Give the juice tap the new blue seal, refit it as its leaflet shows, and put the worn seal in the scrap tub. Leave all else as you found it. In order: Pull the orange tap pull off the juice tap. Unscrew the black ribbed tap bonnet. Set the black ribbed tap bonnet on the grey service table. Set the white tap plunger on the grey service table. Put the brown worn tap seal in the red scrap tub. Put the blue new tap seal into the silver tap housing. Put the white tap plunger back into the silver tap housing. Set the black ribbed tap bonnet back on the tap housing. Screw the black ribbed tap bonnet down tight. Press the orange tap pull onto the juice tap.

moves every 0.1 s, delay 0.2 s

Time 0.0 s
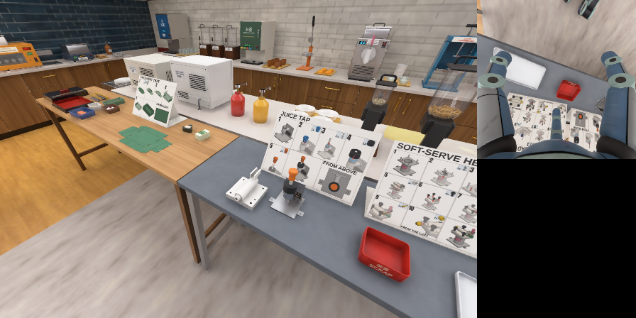C536 R614579261500600500427500569142t500418647i571541647m429541647e549512202

hold
B503502500
B511509500
B522517500
B532524500
B538529500
B539530500
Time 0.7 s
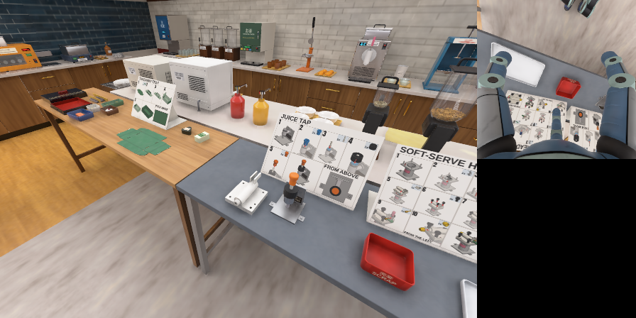C536 R614579261500600500427500569142t500418647i571541647m429541647e549512203

B538529500
B533525501
B525519501
B513510500
hold
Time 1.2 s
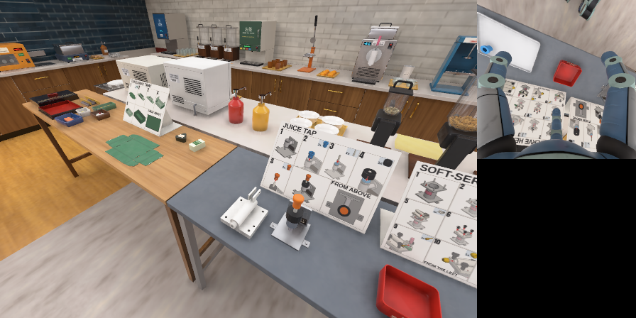C536 R614579260500600500427500569142t500418647i571541647m429541647e549512200

hold
hold
hold
hold
hold
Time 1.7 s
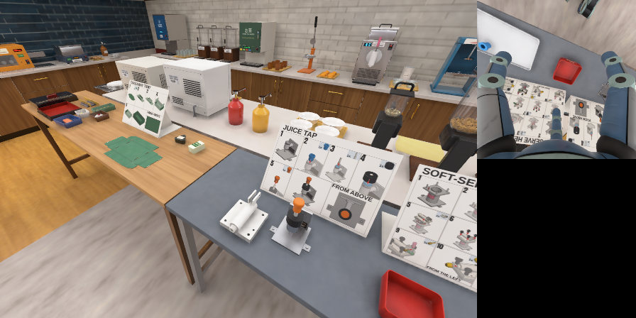C536 R614579261500600500427500569142t500418647i571541647m429541647e549512202

hold
R494501508500501500500t500511500i491495500m509495500
R487502517500502500500t500512500i490494500m510494500
R478503526500504500500t500511500i491495500m510495500
R471503534500505500500t500507499i491495499m509495499
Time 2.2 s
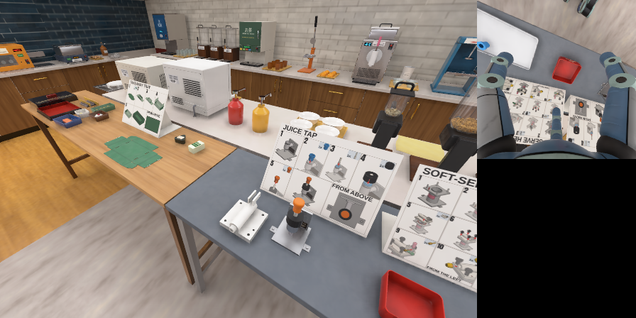C536 R610580265500600500429500570127t500429647i562536647m438536647e549512203

R465504542500505500500t500506500i491495500m509495500
R460505549501505501500t500505500i491495500m509494500
R457505552501506501500t500506500i490494500m510494500
R457505551501506501500t500507500i490494500m510494500
R456505552501505501500t500508500i490494500m510495500
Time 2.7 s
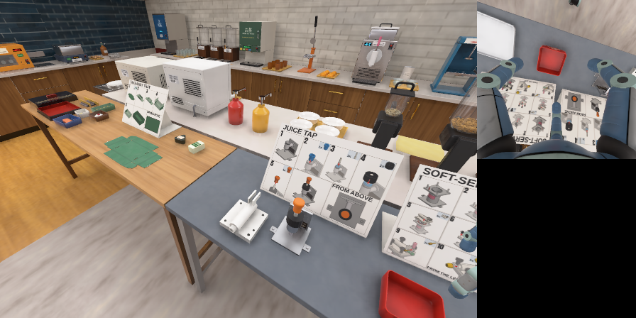C536 R592582287501600499436501577104t500437647i551529647m450529647e552514210

R456505552501505501500t500508500i490494500m510494500
R457505550501505500500t500508500i490494500m510494500
R457505549501505500500t500508500i490494500m510494500
R457505550501506501500t500508500i495497500m505497500
R457505551501506501500t500511500i495497500m505497500
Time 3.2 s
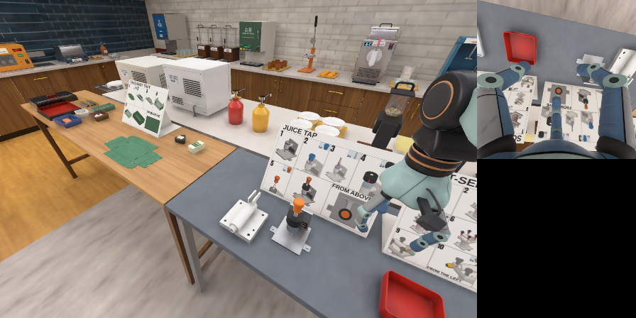C536 R568585314501600499444501583073t500449647i536521647m464520647e551521229

R457506552501505501500t500512500i496498500m504498500
R458508550501505501500t500505500i498499500m502499500
R465514540501505500500t500505498i490494497m510494497
R474518530501505500500t500504500i499500500m501500500
R485517518501504501500t500506499i493496498m507496498
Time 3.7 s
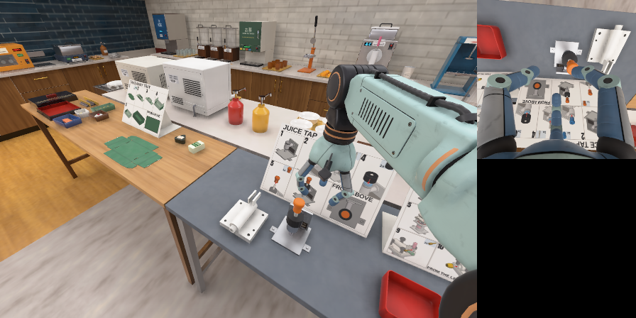C536 R544590341501600499453501588051t500462646i528516646m473516646e543538253

R494515508501503501500t500502501i503502501m496502501
R498510502
R500505500
R500502500
hold
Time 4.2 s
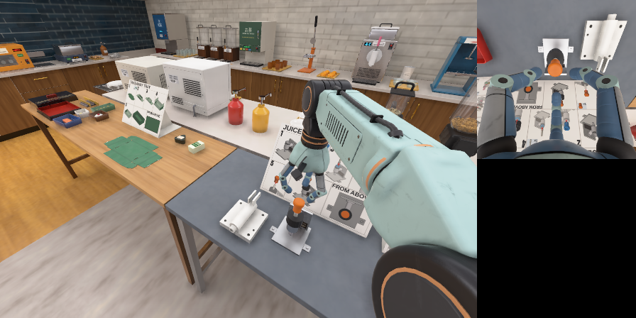C536 R541595344500600500457500590052t500465647i529517646m471517646e541542258

hold
R500508500
R500518500
R501528499
R502533499
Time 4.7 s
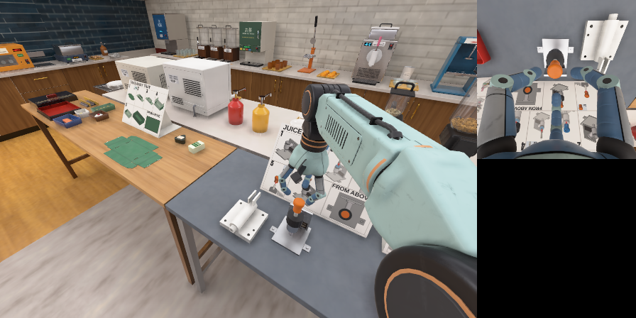C536 R541599344500600500456500590053t500465647i529517647m470517647e542542257

R503528499
R502519499
R501510499
R500504500
hold
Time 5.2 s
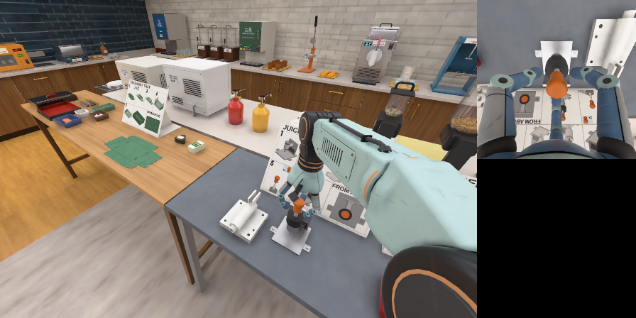C536 R542612344500600500456500590053t500465647i529517647m470517647e543542257

R500501500
hold
R500500500
Rt500506500i495497500m505497500
Rt500512500i490494500m510494500
R499500501t500512500i490494500m510494500
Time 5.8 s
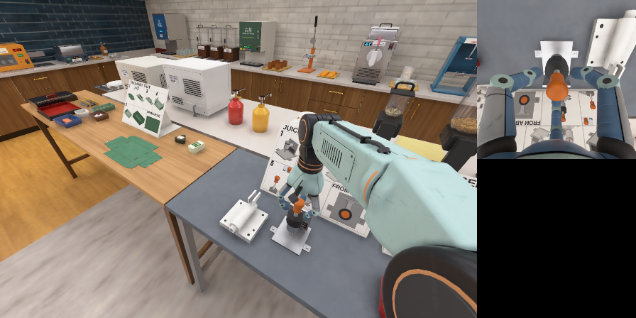C536 R542612344500600500456500590053t500465647i529517647m470517647e543542257

Rt500513500i489494500m511494500
Rt500504499i498499499m503499499
Rt500506498i493496497m507496497
Rt500511495i486492493m514492493
Rt500516492i480488489m520488489
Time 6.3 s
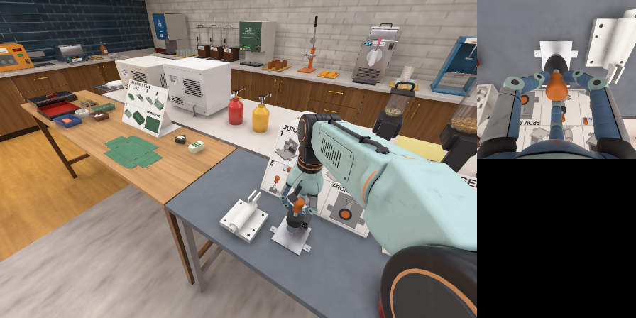C536 R542612344500600500456500590025t500480646i518510646m482510646e543542257

Rt500515493i481489490
R500499500
Ri483490490m518491490
hold
Ri484489490
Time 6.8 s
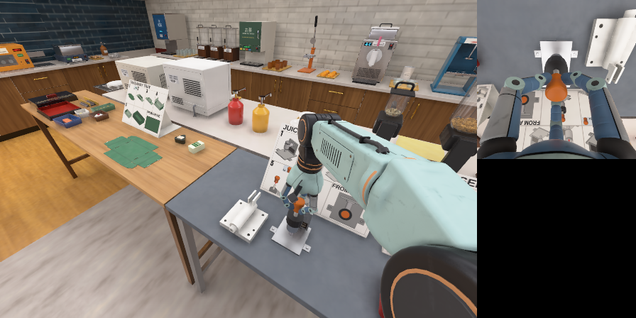C536 R542612344500600500456500590018t500483645i514509645m485508645e543542257

hold
R500499500
R500496500
R500491500
R503481499
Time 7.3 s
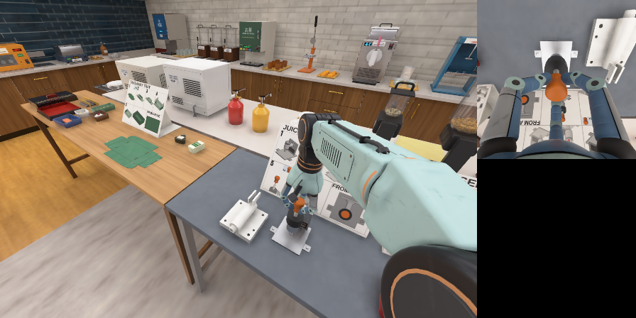C536 R542612344500600500456500590018t500483646i514508645m485508645e543542257

R509475497
R526484493
R542496489
R550509487
R549520487
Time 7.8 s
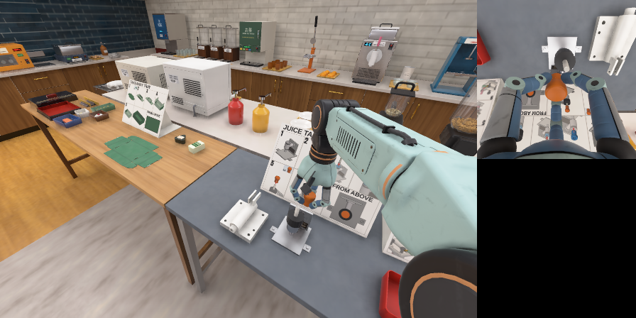C536 R552604341500600500456500590018t500483646i514508645m485508645e547539254

R541535490
R531546494
R518545497
R509542498
R503541499
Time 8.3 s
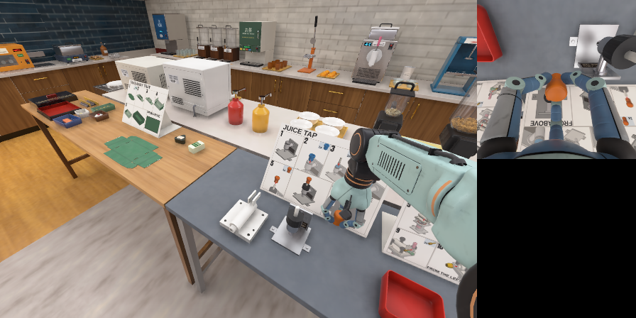C536 R572625337499600500456500590018t500483646i514508645m485508645e555541254

R500542499
R499540500
R499536500i484488490m518492491
R499528499
R499518499
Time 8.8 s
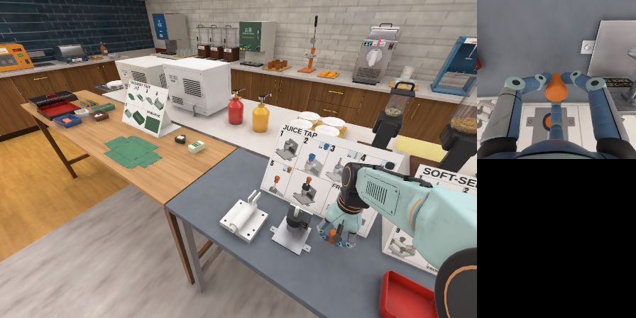C536 R572646336500600500456500590018t500483646i515508645m485508645e557547259

R500510499
R500504500
R500501500
hold
hold
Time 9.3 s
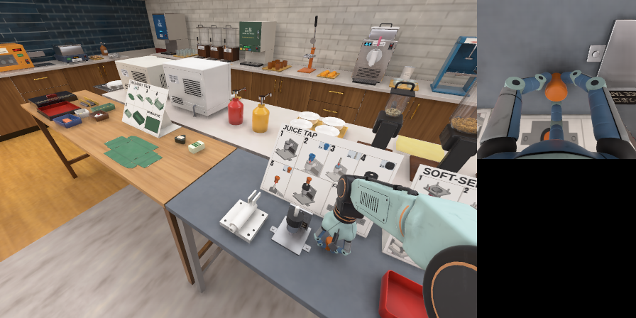C536 R572650336500600500456500590018t500483646i515508645m485508645e557549260

Rt500508497i491494496m509495496
R501500500t500501500i499500500m501500500
Rt500498500i502501500m498501500
Rt500496500i503502500m497502500
R500501500t500489500i509505500m491505500
Rt500479500i519511500m480511500
Rt500483500i516510500m484509500
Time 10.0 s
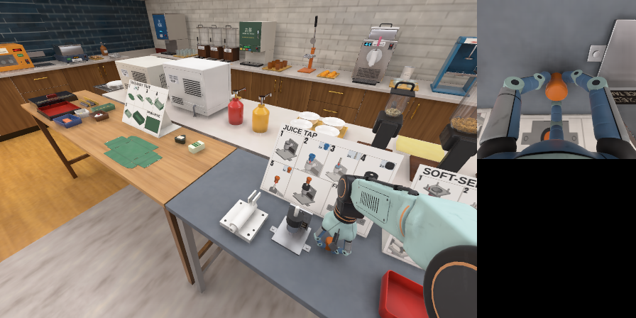C536 R572650336500600500456500590027t500477646i519510646m482511646e558549260

Ri511507500m489506500
Rt500497500
hold
Rm499501501
hold
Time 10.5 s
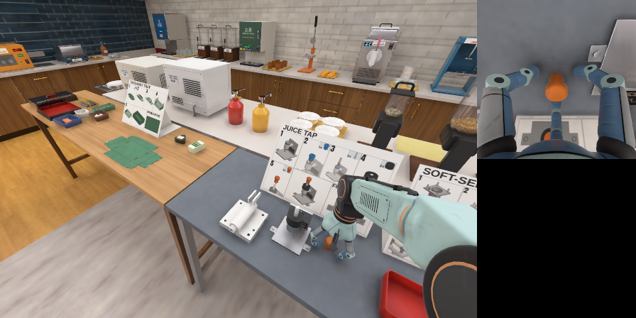C536 R572650336500600500456500590063t500460646i535520646m466520646e558549260

R500495500
R501488500
R501478501500504500500
R501469501500510500500
R500461500500522500500
R500458500500536500500
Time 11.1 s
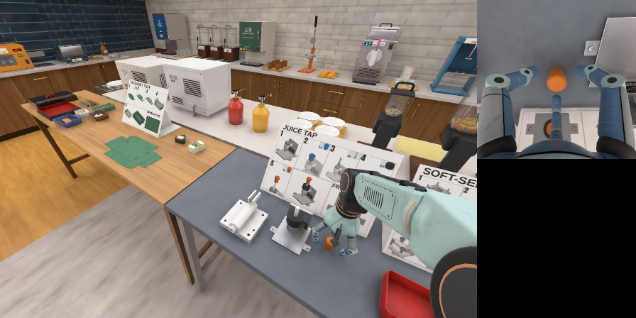C536 R573639336500600500467500594064t500460646i535520646m465520647e557546257

R500457500499546500500
R499460500499549500500
R495462501500549500500
R490465502500548500500
R480466504500549500500
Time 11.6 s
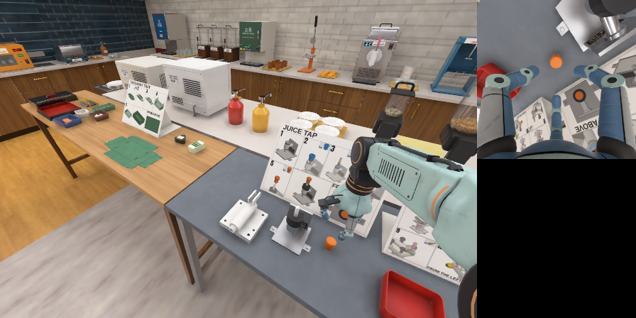C536 R571617337500600500551500586064t500460646i535520646m465520647e555540253

R468469508500549501500
R458474511500550501500
R453480511500550500500
R456492510499549500500
R463504510500549500500
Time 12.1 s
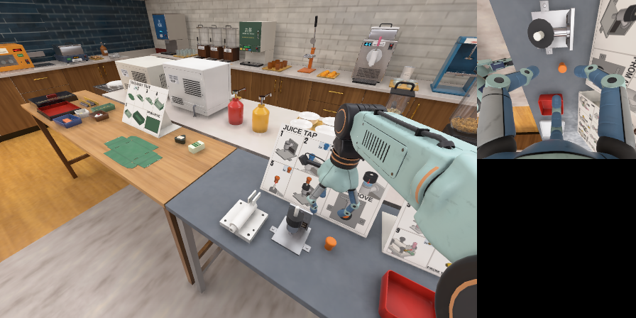C536 R551603341500600500599500511064t500460646i535520646m465520647e547539254

R475518508500549500500
R487531505500550501500
R496537502500548501500
R500536501501543500500
R500529500501531500500
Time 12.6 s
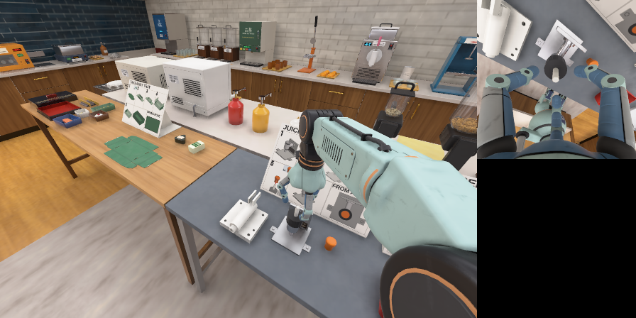C536 R542616344500600499570500429064t500460646i535520646m465520647e543543258

R500521500500515500500
R500513500
R500507500
R500503500
hold
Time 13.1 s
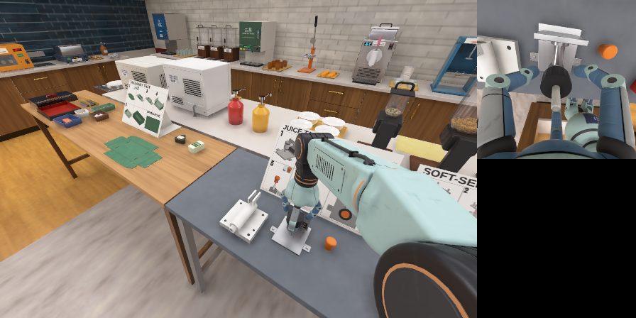C536 R542625344500600500554500416064t500460646i535520646m465520647e543544259

hold
hold
R499500499t500511500i490495501m510494500
R498500499
Rt500511500i490494500m510494500
R499500499500499500500t500505499i493496498m508495498
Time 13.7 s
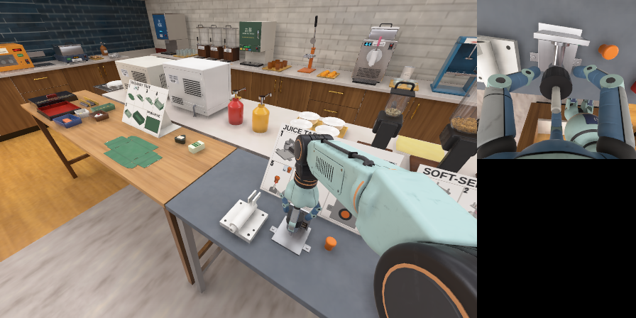C536 R542625344500600500555500416050t500468647i529517647m471517647e543544259

R499500499500497500500t500513495i484490492m517490492
R500500499500492500500t500520491i475486487m525486487
R500499500500482500500t500518492i478487489m522488489
R500499500500471500500t500517493m521489490
R500499500500459500500
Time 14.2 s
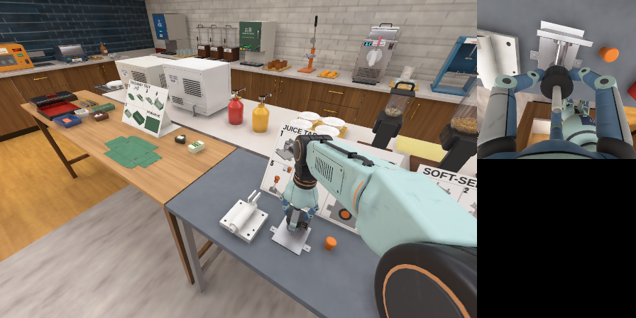C536 R542625344500600500566500425042t500471646i525516646m475514646e543544259

R500498500500448500500t500517493i479486489m522488489
R500498500500444500500
R501499500500443500500
R501498500500443500500
R501498500500443501500
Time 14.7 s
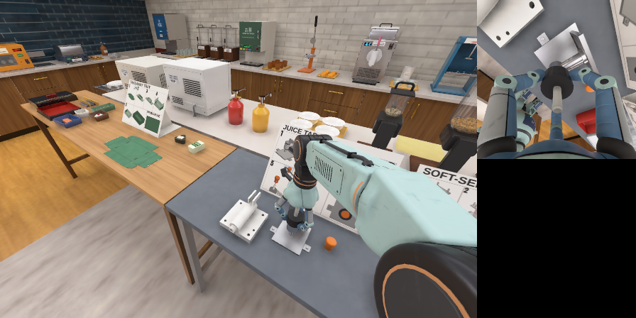C536 R542625344500600500598500518042t500471646i525516646m475514646e543544259

R500499501500443501500t500518493i479485489m523489489
R500499501500444500500
R500498501500442500500
R500498501500443500500
R500498501501444500500
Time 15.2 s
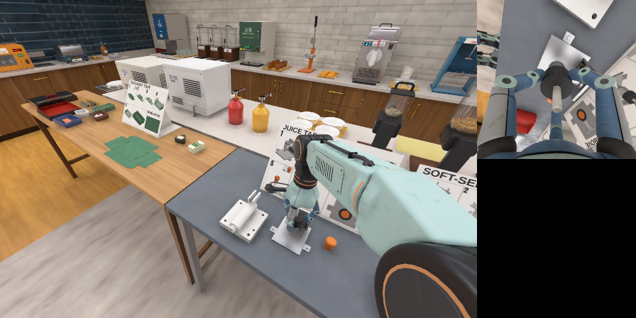C536 R542625344500600499540500592042t500471646i525515646m475514646e543544259

R500498501501444500500
R500498500500443500500
R500498500500443500500
R500498501500443500500
R500498501500443500500
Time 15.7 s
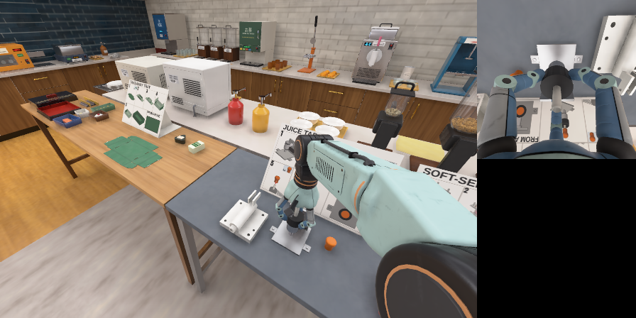C536 R542625344500600500440500580042t500471646i526515646m475514646e543544259

R499498500500443500500
R499498500500443500500
R500498500500444500500
R500498499500443500500
R500498499500444500500
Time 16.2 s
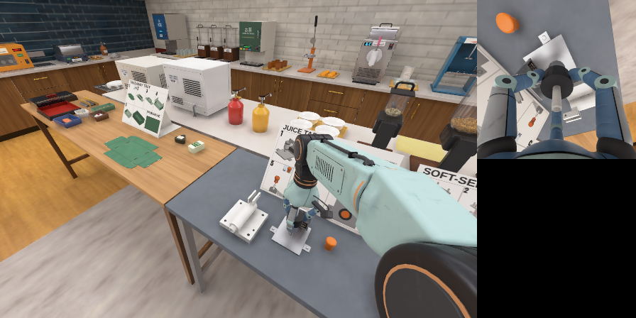C536 R542625344500600500403500474042t500471646i526515646m475514646e543544259

R500498500500446500500
R500498499500459500500i479485489m521489489
R500498499500473500500
R500498499500487500500
R500498499500496500500
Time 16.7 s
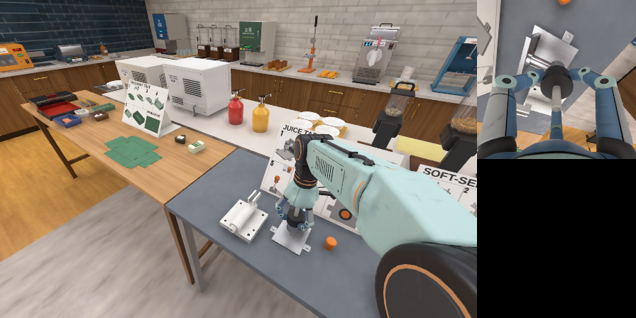C536 R542625344500600500446500416042t500471646i526515646m475514646e543544259

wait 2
R500498500t500510497i489492496m511494496
R500498500500501500500t500501500i499500500m500500501
R500498500500503500500t500498500i502501500m498501500
R500499500500507500500t500496500i503502500m497502500
R501499500500518500500t500494499i504503499m495503499
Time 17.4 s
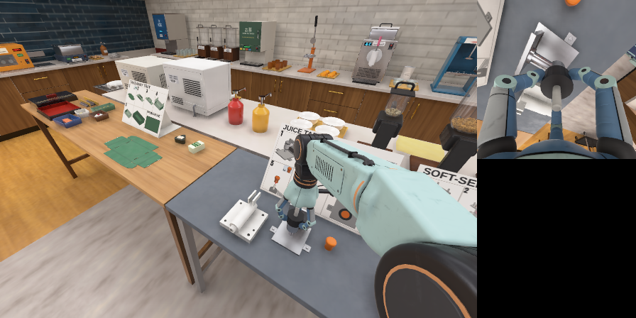C536 R542625344500600500448500415045t500470647i527516647m474515647e543544259

R501500499500529500500t500494500i504503500m495503500
R500500499500542500500t500497500i503502500
R500500500500552500500
R500500500500556500500
R500501500500556500500
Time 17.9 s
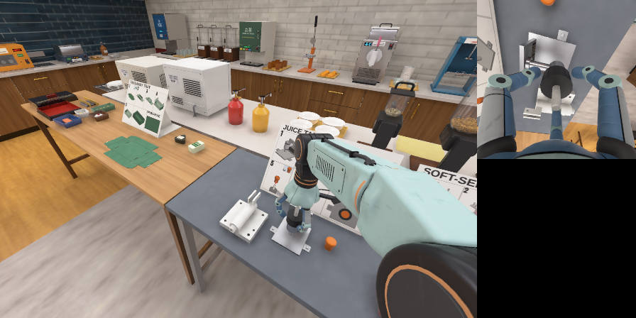C536 R542624344500600500407500463057t500463646i532519646m468518646e543543259

R499501500500557500500
R499500500500557500500
R500500500500557500500
R500500501500557501500
R500500500500556501500
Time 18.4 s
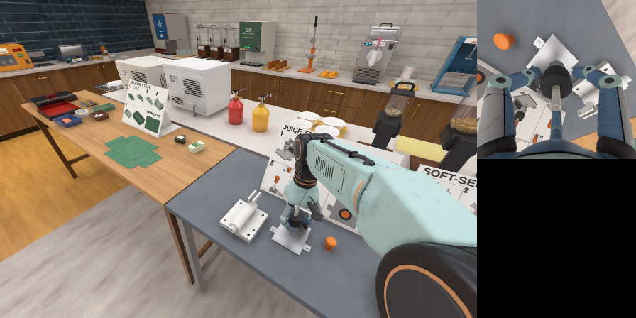C536 R542624344501600500423500564058t500463646i532519646m468518646e543543259

R500500500500556500500
R500500500500558500500
R500500500500558500500
R500500500500556500500
R500500500500556500500
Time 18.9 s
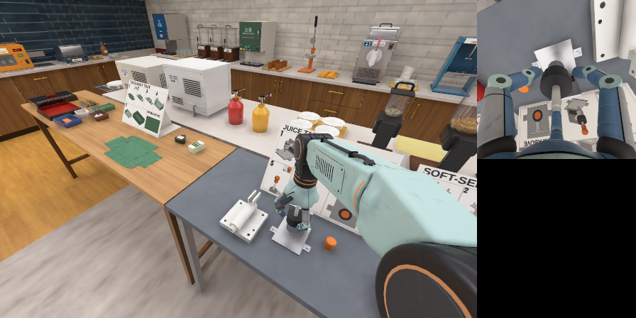C536 R542625344500600500509500600058t500463646i532519646m468519646e543544259

R500500500500557500500
R500500500500557500500
R500500500500556500500
R500500500500557500500
R500500500500556500500
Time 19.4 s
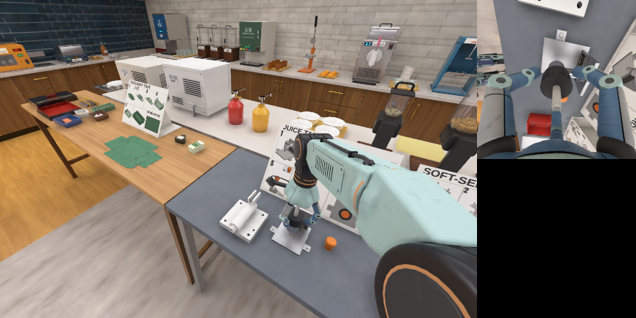C536 R542625344500600500591500540058t500463646i532519646m468519646e543544259

R500500500500556500500
R500500500500557500500
R500500500500555500500
R500500500500541500500
R500500500500527500500
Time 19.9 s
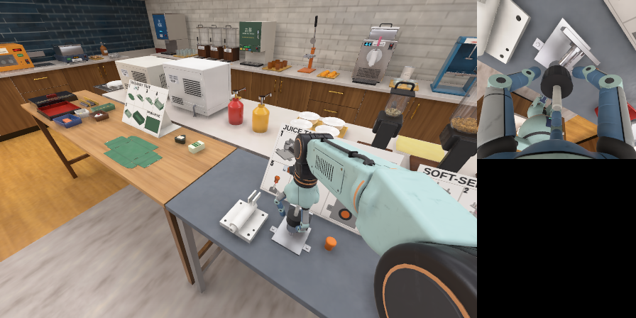C536 R542625344500600500574500432058t500463646i532519646m468519646e543544259

R500500500500513500500
hold
hold
Rt500505500i495497500m505497500
R500501500t500502500i497498500m503498500
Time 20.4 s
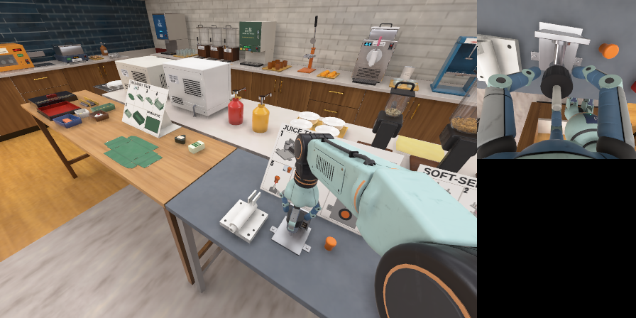C536 R542625344499600500555500416057t500463646i532519646m468518646e543544259

Rt500509498i488493497m512493497
Rt500504500i496497500m504498500
R500500500500497500500i500500501m500500501
R500500500500492500500t500503500i495497499m506497499
R500500500500482500500t500512496i483490493m517490493
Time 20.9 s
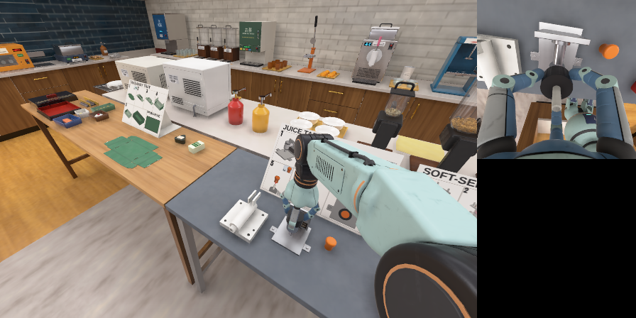C536 R542625344499600500558500418047t500469646i527516647m473516647e543544259

R500500500500471500500t500520492i473484486m527485486
R500500500501459500500t500521491i473484485m528485485
R499499500501448500500t500520492i475484486m527486486
R499499500500444500500t500519492m527487486
R499499500500444500500
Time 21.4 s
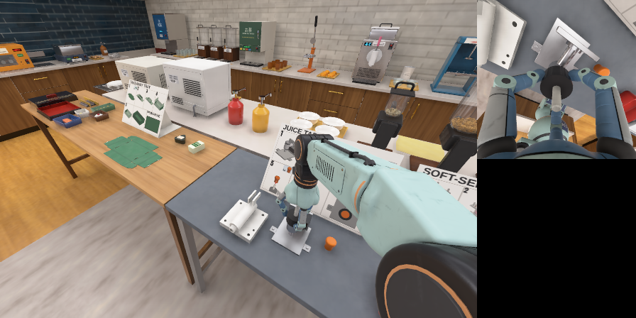C536 R542625344500600500597500477042t500471646i524516646m474514646e543544259

R500499500500443500500
R500499500500443500500
R500499500500443500500
R499499500500443500500
R499499500500443500500
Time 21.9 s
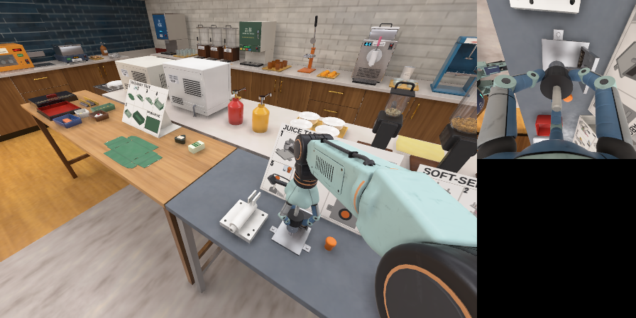C536 R542625344500600500567500574042t500471646i524516646m475514646e543544259

R500499500500443500500i476483486m527487486
R500499500500443500500
R500499500500444500500
R500499500500443500500
R499499500500443500500
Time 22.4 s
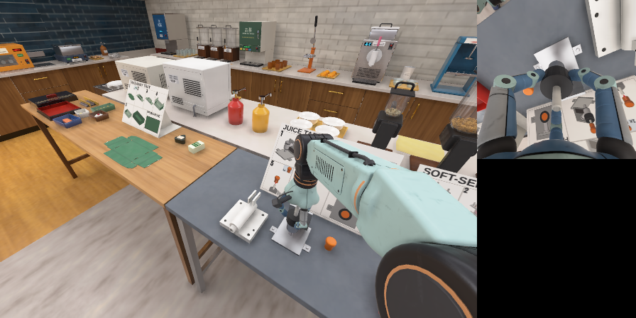C536 R542625344500600500468500595042t500471646i525515646m475514646e543544259

R499499500500443500500
R499499500500443500500
R500499500500443500500
R500498500500444500500
R500498500500443500500
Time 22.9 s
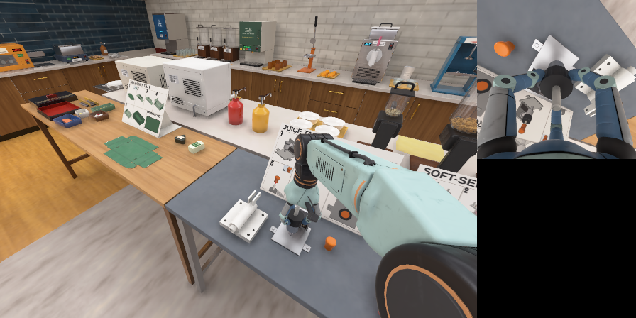C536 R542625344500600500404500528042t500471646i525515646m475514646e543544259

R500499500500443500500
R500498500500443500500
R499498500500446500500i475483486m527488486
R500499500500458500500
R500499500500473500500
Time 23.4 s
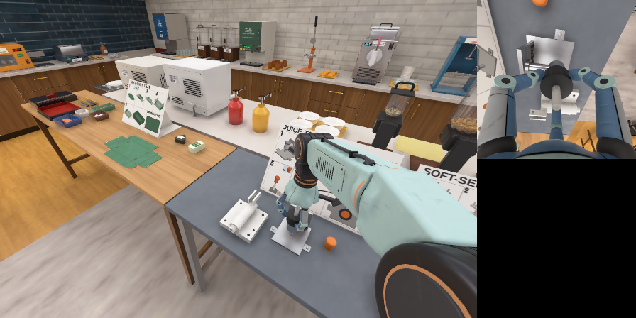C536 R542624344500600500428500430042t500471646i525515646m475514646e543544259

R500499500500487500500
hold
hold
hold
hold
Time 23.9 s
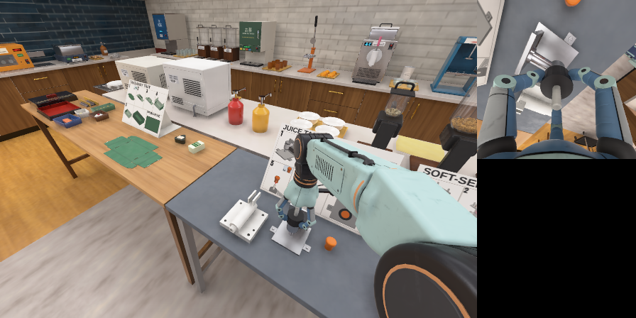C536 R542624344500600500449500414042t500471646i525515646m476515646e543544259

R500498500
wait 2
R500498499t500510497i486491495m514493495
R500498499501501500500t500499500i499500500m500499500
R500498499500503500500t500498500i502501500m498501500
R500498499500507500500t500496500i503502500m497502500
R500499500500518500500t500495500i505503500m495503500
R500500500500529500500t500495500m495503500
R500501500500541500500t500497500m496502500
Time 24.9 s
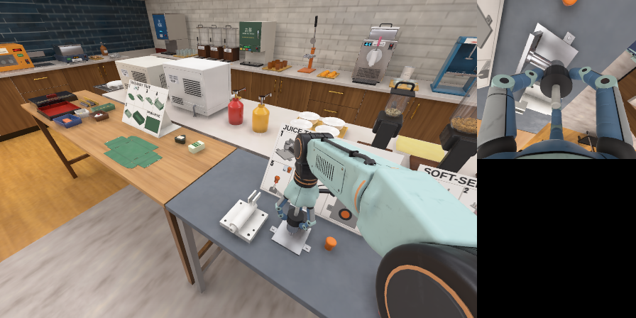C536 R542624344500600500441500419049t500467646i528516647m473516646e543543258

R500500500500551500500
R500500500500556500500
R500500500500556500500
R500500500500557500500
R500500500500557501500
